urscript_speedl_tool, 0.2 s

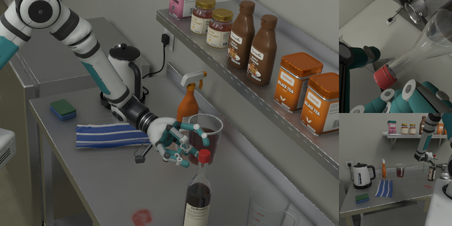R 145 925 1226, 78 17 -60, 60 0 80, 74, tips 0 -45 147, -21 7 87, 26 36 147, -27 37 147, 14 5 112. Camera 2060, 5 54 84, 100 -8 0

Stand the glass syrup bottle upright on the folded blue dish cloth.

speedl(in_tool([0.009, 0.001, 0.100, -0.02, -0.01, 0.01]), a=5)
rq_move(136)
set_thumb([0.000, 0.000, 0.000])
set_index([0.000, 0.000, 0.000])
set_middle([0.000, 0.000, 0.000])
set_ring([0.000, 0.000, 0.000])
set_little([0.000, 0.000, 0.000])
